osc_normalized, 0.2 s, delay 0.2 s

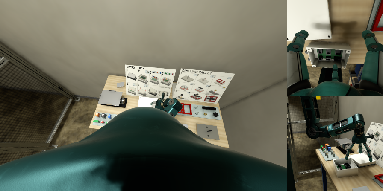R 345 -127 90, 0 0 -100, -65 -76 0, 148, tips 0 -84 153, 73 42 153, -73 42 153. Base. Camera 93 1 853, 45 1 -89, 1 -100 0

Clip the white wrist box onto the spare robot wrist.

[0.000, 0.000, 0.000, 0.000, 0.000, 0.000, -1.00, 0.000, 0.000, 0.000, 0.000, 0.000, 0.000, 0.000, 0.000, 0.000, 0.011, 0.000, 0.056]
